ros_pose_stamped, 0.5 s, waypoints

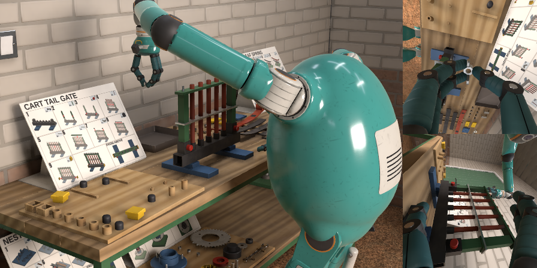R 287 -174 962, 23 95 21, -23 -16 96, 126, tips 0 -75 146, 12 74 147, -12 74 147. L 517 199 1168, 0 0 -100, 98 21 0, 6, tips 0 12 145, 12 -11 146, -12 -10 146. Base. Camera -721 1568 1523, 58 -77 -28, -80 -60 -1
right_pose: {position: {x: 0.2872, y: -0.1737, z: 0.9615}, orientation: {x: 0.014, y: 0.628, z: 0.760, w: 0.166}}
right_gripper: {position: 0.1261}
right_thumb: {thumb_x: 0.0000, thumb_y: -0.0750, thumb_z: 0.1456}
right_index: {index_x: 0.0115, index_y: 0.0737, index_z: 0.1467}
right_middle: {middle_x: -0.0115, middle_y: 0.0737, middle_z: 0.1467}
left_pose: {position: {x: 0.5170, y: 0.1994, z: 1.1683}, orientation: {x: -0.629, y: -0.778, z: -0.002, w: 0.001}}
left_gripper: {position: 0.0056}
left_thumb: {thumb_x: 0.0000, thumb_y: 0.0121, thumb_z: 0.1449}
left_index: {index_x: 0.0115, index_y: -0.0108, index_z: 0.1463}
left_middle: {middle_x: -0.0115, middle_y: -0.0104, middle_z: 0.1462}
base: {forward: 0.0000, left: 0.0000, turn_left: 0.000}

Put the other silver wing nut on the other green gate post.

right_pose: {position: {x: 0.2872, y: -0.1738, z: 0.9616}, orientation: {x: 0.014, y: 0.628, z: 0.760, w: 0.166}}
right_thumb: {thumb_x: 0.0000, thumb_y: -0.0749, thumb_z: 0.1456}
right_index: {index_x: 0.0115, index_y: 0.0736, index_z: 0.1468}
right_middle: {middle_x: -0.0115, middle_y: 0.0736, middle_z: 0.1468}
left_pose: {position: {x: 0.4768, y: 0.1505, z: 1.1913}, orientation: {x: -0.645, y: -0.764, z: 0.001, w: 0.003}}
left_gripper: {position: 0.0000}
left_thumb: {thumb_x: 0.0000, thumb_y: 0.0030, thumb_z: 0.1408}
left_index: {index_x: 0.0115, index_y: -0.0039, index_z: 0.1438}
left_middle: {middle_x: -0.0115, middle_y: -0.0036, middle_z: 0.1433}
